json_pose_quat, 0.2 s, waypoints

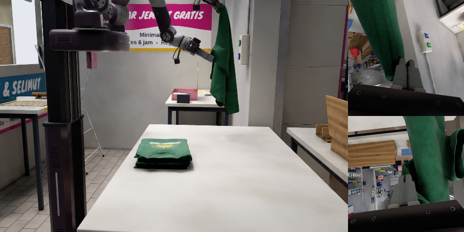R 533 57 389, 88 0 -48, -4 100 -8, 3. L 574 143 614, 52 68 -52, -59 73 36, 7. Base. Camera 472 -1478 400, -7 98 -18, 100 7 1
{"right": {"position": [0.533, 0.057, 0.389], "rotation": [0.510, -0.039, 0.859, -0.023], "gripper": 0.003}, "left": {"position": [0.574, 0.143, 0.614], "rotation": [0.385, -0.207, 0.846, 0.306], "gripper": 0.007}, "base": [0.000, 0.000, 0.000]}

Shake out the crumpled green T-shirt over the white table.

{"right": {"position": [0.528, 0.048, 0.393], "rotation": [0.506, -0.081, 0.859, -0.016], "gripper": 0.000}, "left": {"position": [0.571, 0.152, 0.611], "rotation": [0.392, -0.145, 0.855, 0.307], "gripper": 0.004}}
